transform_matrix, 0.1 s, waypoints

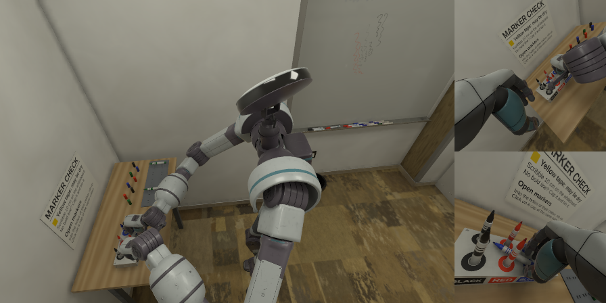R 706 5 867, 22 -10 -97, 89 -39 24, 23, tips 21 36 153, 34 80 155, 9 80 155. L 581 227 1045, 0 0 -100, -94 34 0, 40, tips 21 -28 153, 34 -88 154, 9 -88 154. Base. Camera 189 689 2056, -1 -72 -69, -100 6 -5
right matrix: 0.405 0.889 0.215 0.706 0.914 -0.393 -0.100 0.005 -0.004 0.237 -0.971 0.867; gripper: 0.023; thumb: 0.021 0.036 0.153; index: 0.034 0.080 0.155; middle: 0.009 0.080 0.155
left matrix: -0.337 -0.941 0.002 0.581 -0.941 0.337 0.002 0.227 -0.002 -0.001 -1.000 1.045; gripper: 0.040; thumb: 0.021 -0.028 0.153; index: 0.034 -0.088 0.154; middle: 0.009 -0.088 0.154
base: 0.000 0.000 0.000

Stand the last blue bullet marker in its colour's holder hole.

right matrix: 0.402 0.890 0.216 0.706 0.916 -0.391 -0.091 0.005 0.004 0.235 -0.972 0.864; index: 0.035 0.080 0.155
left matrix: -0.337 -0.941 0.011 0.581 -0.941 0.337 0.009 0.228 -0.013 -0.007 -1.000 1.045; index: 0.034 -0.088 0.155; middle: 0.009 -0.087 0.154
base: -0.001 0.000 0.001
